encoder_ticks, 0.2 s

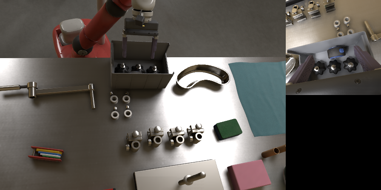R joints -71 29 -113 45 -144 -103 7, 482 94 1066, 55 -21 -81, -35 -94 0, 90. Torso joints 195. Camera 905 -207 1759, -34 32 -88, 41 90 16
1237,2378,766,2563,409,880,2130,90,195

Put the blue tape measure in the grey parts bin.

1267,2370,786,2526,416,859,2138,90,195
